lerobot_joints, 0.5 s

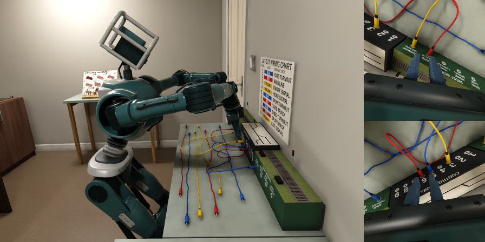R joints 106 24 -102 96 -85 68 -97, 499 -25 129, 22 19 -96, 17 96 23, 20. L joints 100 59 -94 103 -85 76 -124, 500 250 132, 23 -20 -95, -18 95 -24, 20. Torso joints 307. Base. Camera 324 -1049 508, -6 95 -30, 100 5 -5
{"right_j1.pos": 105.9, "right_j2.pos": 24.3, "right_j3.pos": -101.9, "right_j4.pos": 96.4, "right_j5.pos": -85.0, "right_j6.pos": 68.4, "right_j7.pos": -96.7, "right_grip.pos": 18, "left_j1.pos": 99.9, "left_j2.pos": 59.2, "left_j3.pos": -93.9, "left_j4.pos": 103.3, "left_j5.pos": -85.1, "left_j6.pos": 75.8, "left_j7.pos": -123.9, "left_grip.pos": 19, "t1.pos": 307.1, "forward.pos": 0.0, "left.pos": 0.0, "turn_left.pos": 0.0}

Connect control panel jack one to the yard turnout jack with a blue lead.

{"right_j1.pos": 112.3, "right_j2.pos": 37.6, "right_j3.pos": -106.1, "right_j4.pos": 104.4, "right_j5.pos": -83.6, "right_j6.pos": 75.1, "right_j7.pos": -81.8, "right_grip.pos": 24, "left_j1.pos": 105.6, "left_j2.pos": 63.5, "left_j3.pos": -97.5, "left_j4.pos": 104.3, "left_j5.pos": -87.6, "left_j6.pos": 82.2, "left_j7.pos": -105.6, "left_grip.pos": 24, "t1.pos": 305.7, "forward.pos": 0.0, "left.pos": 0.0, "turn_left.pos": 0.0}
